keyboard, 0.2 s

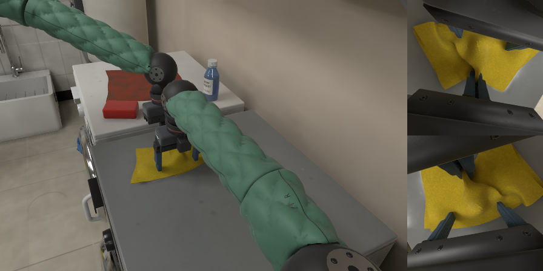R -55 543 646, -6 99 12, 90 0 44, 96. L -88 529 721, 6 99 -12, -89 0 -45, 4. Camera 560, 2 58 82, 100 -3 0

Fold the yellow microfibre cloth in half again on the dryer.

R> f1 L> a2 w3 x4
